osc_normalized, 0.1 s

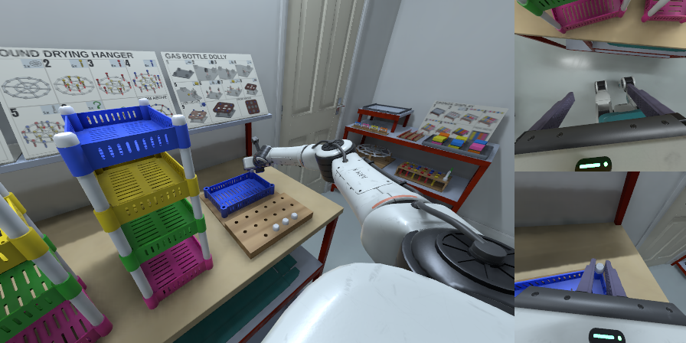R 673 -690 74, 66 -43 -62, -54 -84 0, 22. L 281 117 232, 0 0 -100, 0 -100 0, 128. Base. Head -51 30. Camera 128 -70 529, 55 -67 -50, -77 -63 0

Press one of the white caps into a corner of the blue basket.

[-0.001, 0.000, 0.006, 0.000, 0.000, 0.000, 0.99, 0.000, 0.000, 0.000, 0.000, 0.000, 0.000, -1.00, 0.000, 0.000, 0.000, 0.000, 0.000]
